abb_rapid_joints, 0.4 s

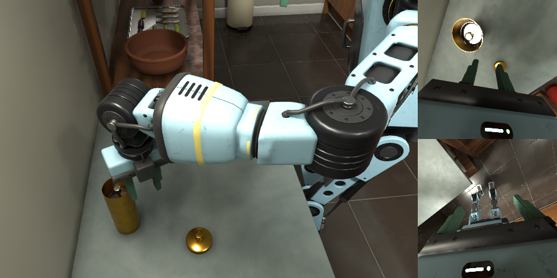R joints 102 30 -72 130 104 -104 102, 283 -95 316, 0 0 -100, 0 -100 0, 110. L joints 89 69 -83 74 87 -85 -41, 467 558 170, 1 0 -100, -72 -69 -1, 40. Torso joints 505. Base. Camera 242 900 711, 18 -67 -72, -96 -27 0
T_ROB_R: MoveAbsJ [102.1,29.5,-71.6,130.0,103.5,-103.6,102.3], vmax, fine, tool0;
T_ROB_R: g_MoveTo 110.0;
T_ROB_L: MoveAbsJ [89.2,69.4,-82.7,74.4,86.9,-85.4,-41.1], vmax, fine, tool0;
T_ROB_L: g_MoveTo 39.7;
Set_torso [505.2];
Set_base [0.0,0.0,0.0];

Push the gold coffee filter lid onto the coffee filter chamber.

T_ROB_R: MoveAbsJ [102.2,29.5,-71.6,130.0,103.6,-103.7,102.4], vmax, fine, tool0;
T_ROB_L: MoveAbsJ [79.8,81.8,-84.3,90.8,86.9,-74.9,-36.7], vmax, fine, tool0;
Set_base [-0.1,-0.1,0.0];
